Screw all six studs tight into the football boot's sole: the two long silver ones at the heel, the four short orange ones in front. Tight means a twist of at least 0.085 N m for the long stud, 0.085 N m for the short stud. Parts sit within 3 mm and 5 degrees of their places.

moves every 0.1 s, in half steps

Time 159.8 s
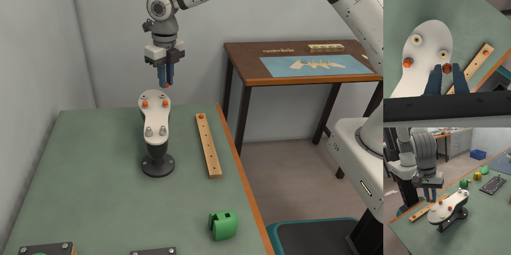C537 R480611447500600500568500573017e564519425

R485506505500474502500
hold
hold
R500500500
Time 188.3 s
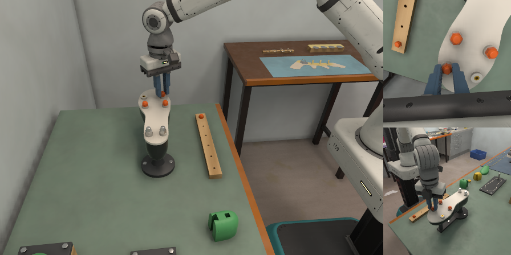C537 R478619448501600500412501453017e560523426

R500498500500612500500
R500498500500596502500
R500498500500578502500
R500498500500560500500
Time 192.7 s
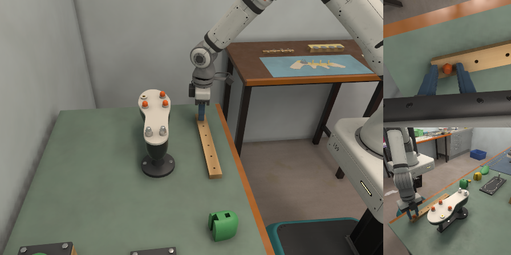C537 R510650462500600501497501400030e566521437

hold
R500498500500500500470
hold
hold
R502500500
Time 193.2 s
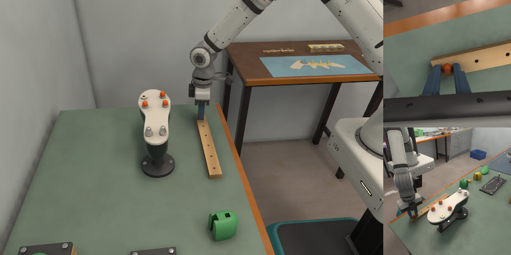C537 R510650462500600501497501400018e566521437

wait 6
R500502500
hold
hold
R498480498
R493456497500496500500
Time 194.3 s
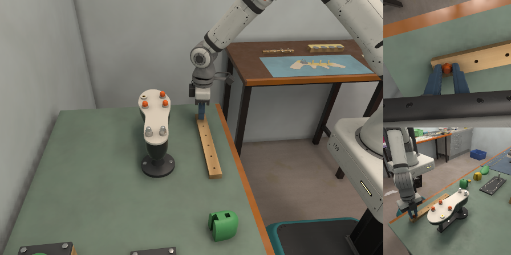C537 R510649462501600501497501400017e567520436

R482426493500472500500
R471410490500442500500
R460402486500412500500
R454404483500392500500
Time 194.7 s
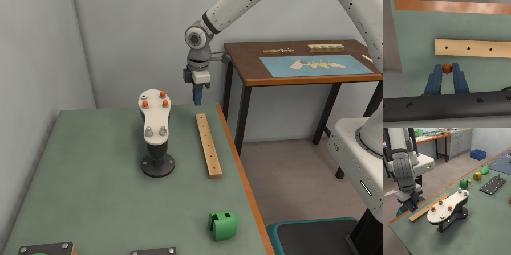C537 R504632460500600501534501406017e572514432

R445410481500382498500
R436416476500380498500
R427428472500380500500
R418442470500382500500
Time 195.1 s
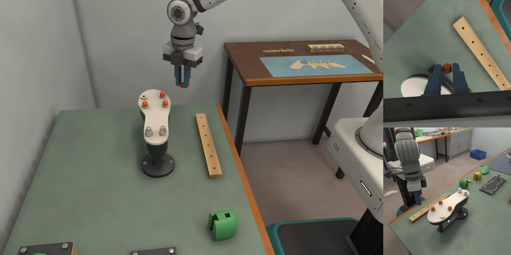C537 R491614456500600501593501464017e571514428

R410462468500382500500
R403482467498380500500
R410502468498380500500
R421514471500386500500
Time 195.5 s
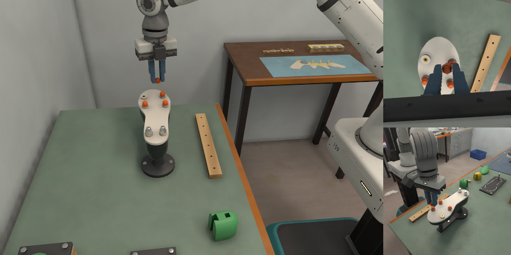C537 R472609449500600499588500547017e559525426

R443518479500412500500
R465514487500442500500
R485508495498472502500
hold
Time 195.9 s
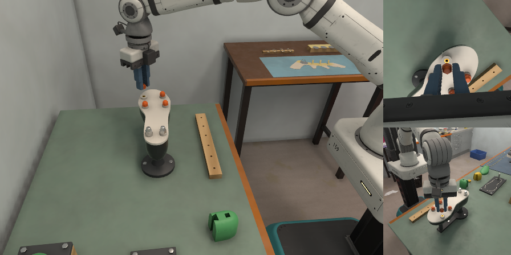C537 R463612446500600499558501582017e553534425

hold
R500500502500500500500
hold
hold
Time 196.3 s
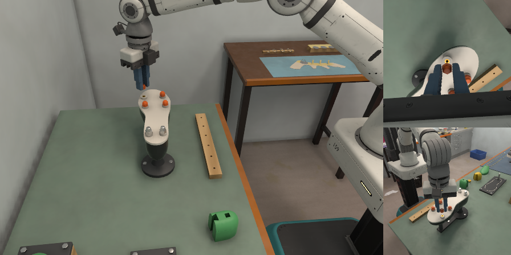C537 R463612446499600499557501582017e553534426

R500510500
R500522500
R500526500
R500522500
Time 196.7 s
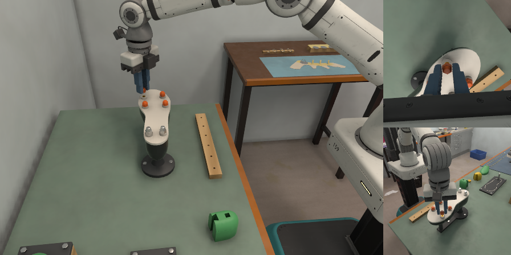C537 R463616446500600499557501582017e552535426

R502516500
R500510500
R500506500
R500504500
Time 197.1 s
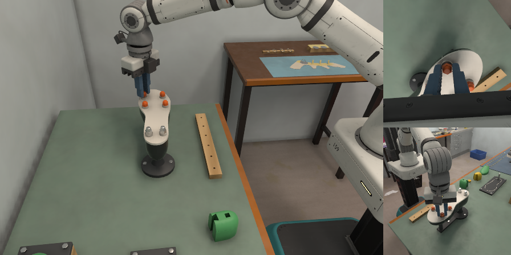C537 R463619446500600499557501582017e552536426

hold
hold
R500504500502548500500
R498504500502596500500
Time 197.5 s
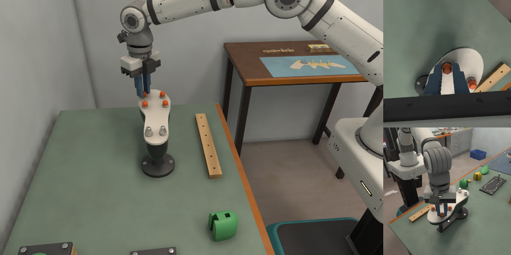C537 R463619446499600500574501568017e552536426

R498504500500618500500
R498504500500620502500
R498504500500622502500
R498504500500622502500
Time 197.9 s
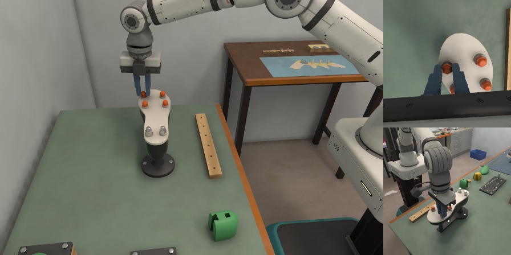C537 R463619446499600500599501489017e552536425

R498504500500622500500
R498504500500622500500
R498504500500622502500
R498502500500622502500
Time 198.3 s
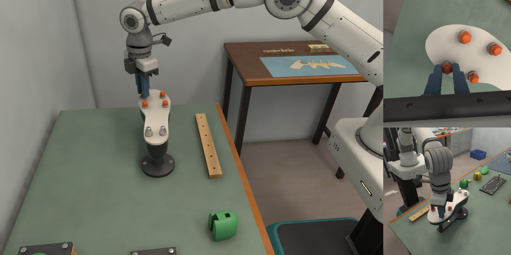C537 R463619446500600501556501417017e551536425

R498502502500622502500
R498502502500620502500
R498502502500620502500
R498502502500622500500
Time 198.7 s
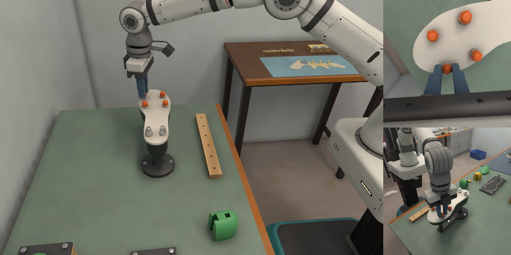C537 R463619446500600501474501404017e551536425

R498502502500622500500
R498502502500622502500
R498502502500622502500
R498502502500622502500
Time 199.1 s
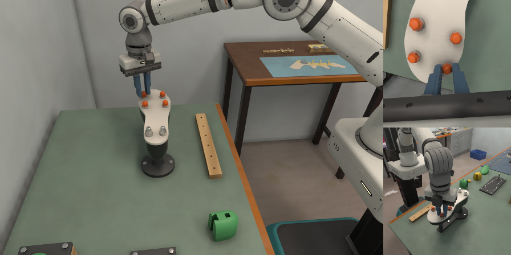C537 R463619446501600500409501458017e551537426

R500502502500622502500
R500502502500622502500
R500502502500622500500
R500502502500620500500
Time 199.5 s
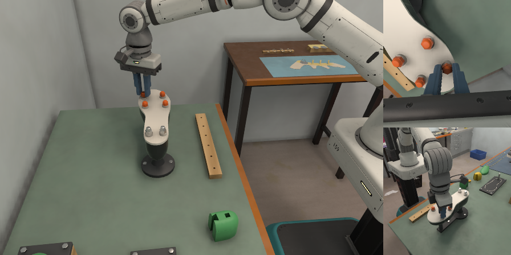C537 R463619446501600499409501542017e551537426

R500502502502620502500
R500502502502620502500
R500502500500620500500
R500502500500612500500
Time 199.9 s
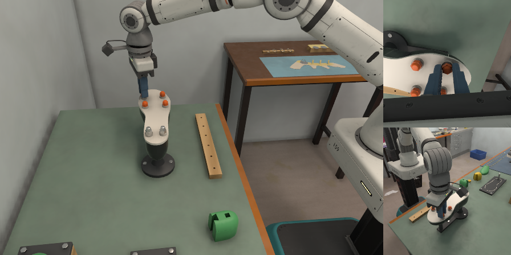C537 R463619446500600499472501596017e551537426

R500502500500572500500
R500502500500530500500
hold
hold
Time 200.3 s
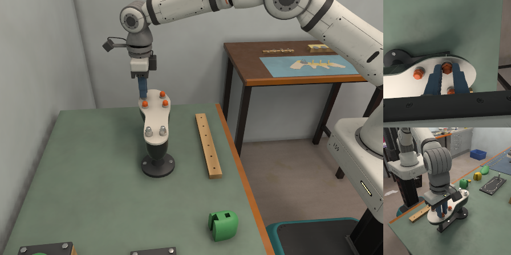C537 R463619446500600499495501600017e551536426

R500502500500498500515
R500502500500498500507
hold
hold
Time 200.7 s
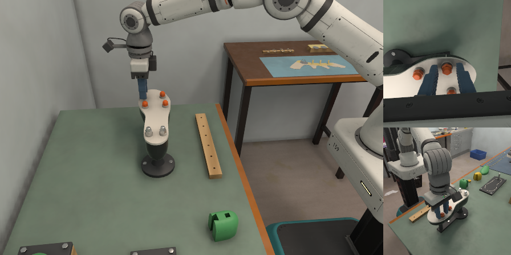C537 R463619446500600499494501600025e551537426

hold
hold
R500498500500492500500
R500498500500452500500
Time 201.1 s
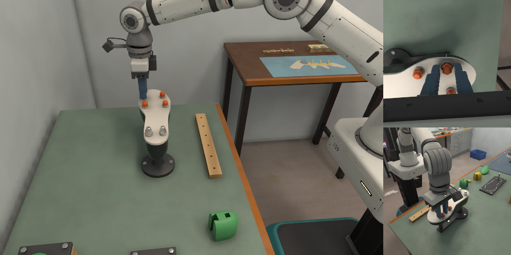C537 R463619446500600499489501599024e551537426

R498500500500408500500
R500500500500384500500
R500500500500378500500
R502498500500378500500
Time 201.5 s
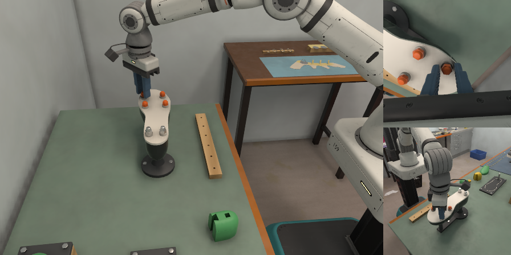C537 R463619446500600499420501559024e551537426

R500500500500378500500
R500500500500378498500
R500500500500378498500
R500500500500378500500
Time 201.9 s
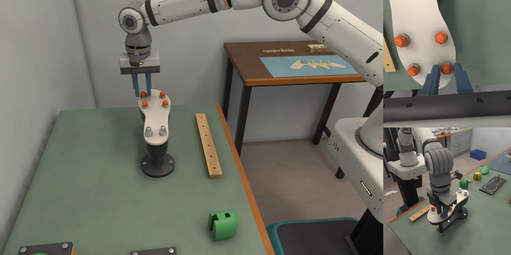C537 R463619446501600500403501476024e551537426

R502498500500378500500
R502498502500380500500
R500500500500380498500
R498500500500378498500
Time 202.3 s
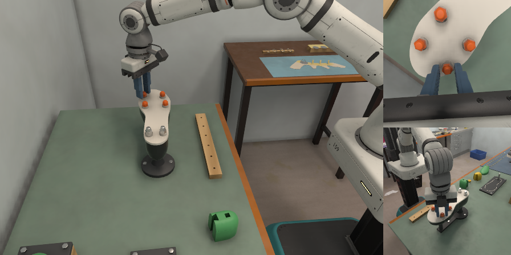C537 R463619446501600500455501411024e551537425

R500500500500378500500
R500500500500378500500
R500498502500378500500
R500498500500378498500
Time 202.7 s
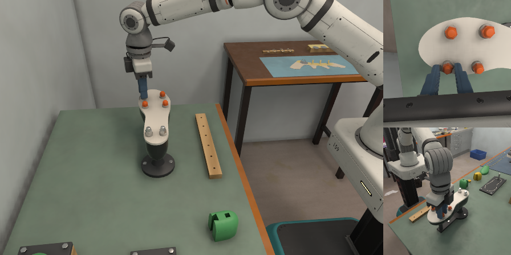C537 R463619446500600500540501408024e551536425

R502498500500380500500
R500500500500380500500
R500500500500378500500
R500500500500378500500
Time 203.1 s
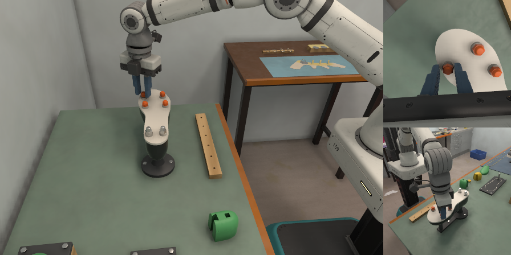C537 R463619446499600500596501472024e551536426

R500498500500378500500
R502498500500378500500
R500500500500386500476
R500500500500428500500
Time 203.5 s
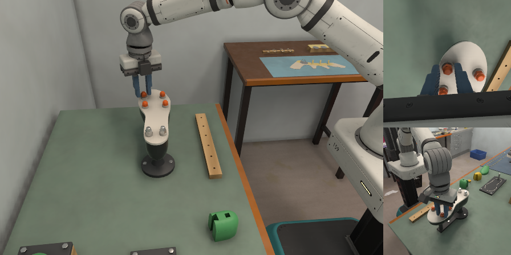C537 R463619446499600499586501551024e552536426

R500500500500472500500
hold
hold
hold
R500500500500508500500
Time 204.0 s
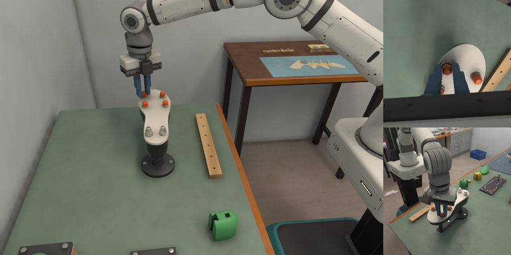C537 R463619446499600499583501555017e551536426

R500500500500548500500
R500500500500592500500
R500500500500616500500
R500500500500622502500
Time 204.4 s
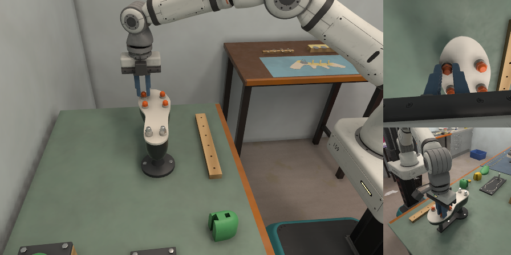C537 R463619446499600500600501504017e551536426

R498500500500622502500
R498500500500622500500
R498498500500622500500
R498498500500622502500
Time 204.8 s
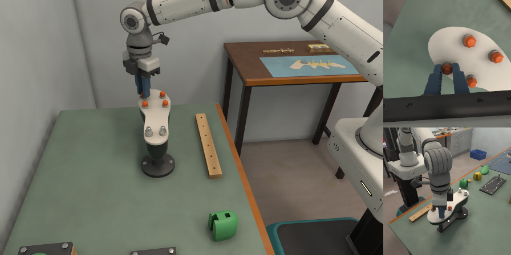C537 R464619446500600500567500426017e551536426

R498498500500622502500
R498498500500622502500
R498498500500622502500
R498498500500620502500
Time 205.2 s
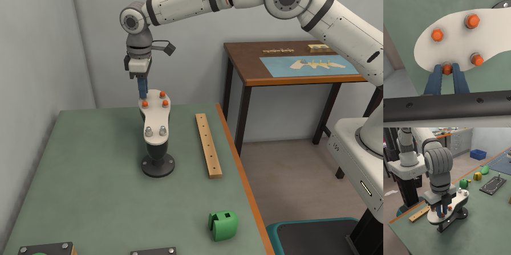C537 R464619446500600500486500401017e551536425

R498498500500620500500
R498498502502622500500
R498498502502622502500
R498498502502622502500
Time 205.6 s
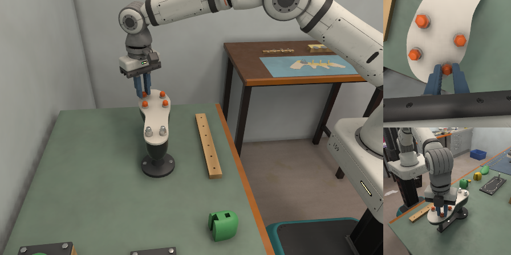C537 R463619446501600500415501447017e551537425

R498498502500622502500
R498498502500622502500
R498498502500622502500
R498498502502622502500
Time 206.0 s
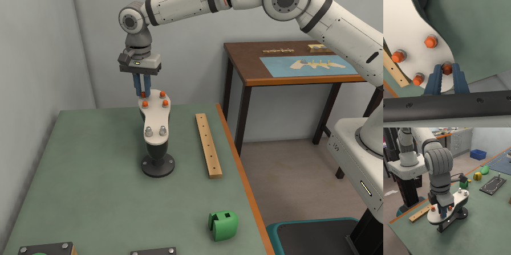C537 R463619446501600499405501531017e551537426

R500498502502622502500
R500498502502622502500
R500498502500622502500
R500498502500614502500
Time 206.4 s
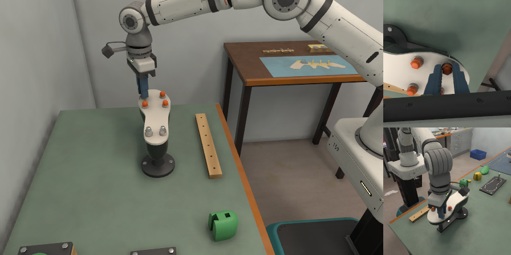C537 R463619446500600499462501593017e551537426

R500498500500572500500
R500498500500528500500
hold
hold
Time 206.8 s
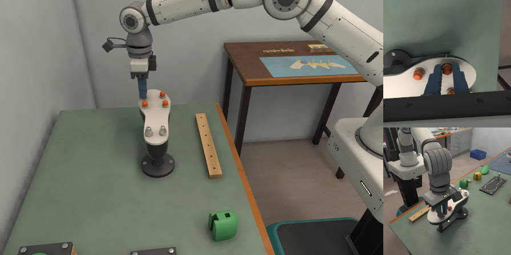C537 R463619446500600499494501600017e551537426

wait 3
R500496500
hold
hold
R500496500500500500514
R500496500500500500507
hold
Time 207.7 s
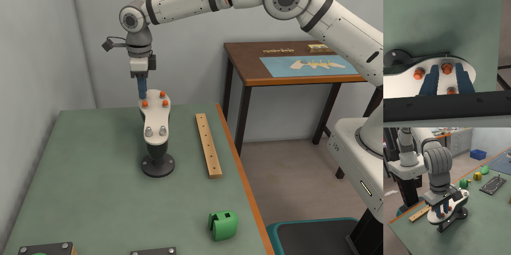C537 R463618446500600499494501600024e551537426

hold
R502502500500474500500
R502500500500428500500
R500500500500392500500
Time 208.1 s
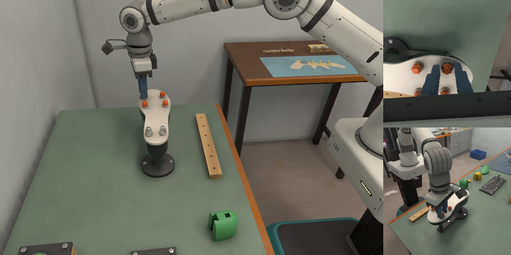C537 R463619446500600499462501592024e551537426

R500500500500380500500
R500500500500378500500
R500498500500378500500
R500498500500380498500
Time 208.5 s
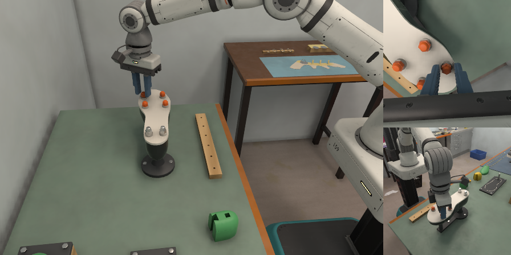C537 R463619446500600500405500530024e551537426

R502500500500380498500
R502502500500378500500
R500500502500378500500
R500498502500378500500
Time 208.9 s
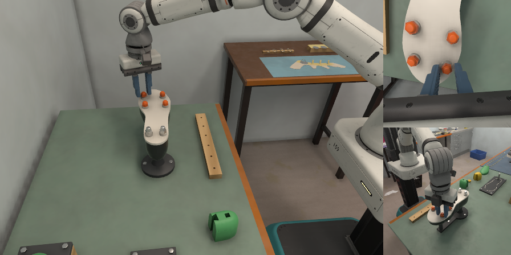C537 R463619446500600500415501447024e551537426

R500500500500378498500
R500500500500378498500
R500500500500378500500
R500500500500380500500
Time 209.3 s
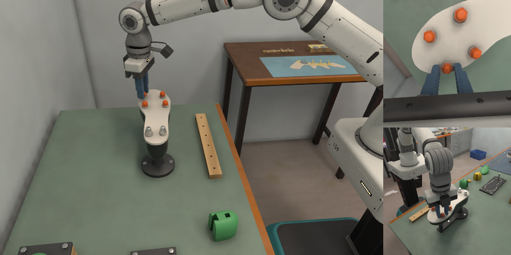C537 R463619446500600500487500401024e551537425

R502498500500380500500
R500498500500378500500
R500500500500378500500
R500500500500378500500
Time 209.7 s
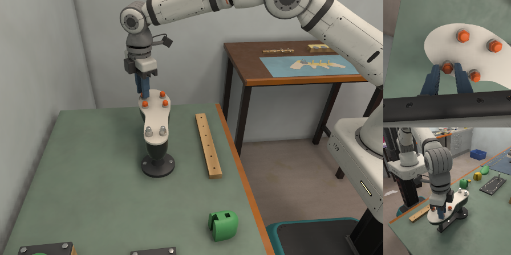C537 R463619446499600500567501426024e551536425

R500498500500378500500
R500498500500378500500
R500498500502378500500
R500500500502378500500
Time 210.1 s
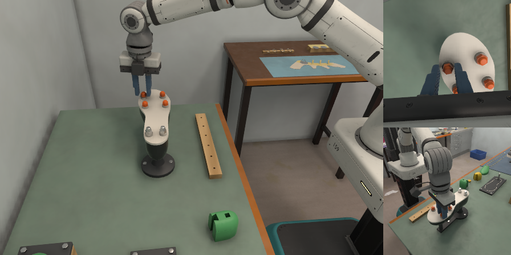C537 R463619446499600500600501504024e552536426

R500500500500380498500
R502500500500406498476
R500500500500450500500
hold
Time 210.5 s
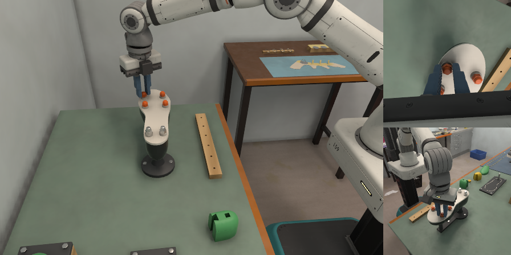C537 R463619446500600500583500556017e551536426

hold
R498498498500528500500
R498498500500574502500
R498498500500608502500
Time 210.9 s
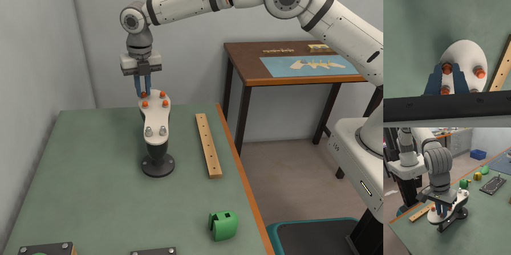C537 R463619446500600500597500526017e551536426

R498498500500622502500
R498498500500624502500
R498498500500624502500
R498498500500624502500
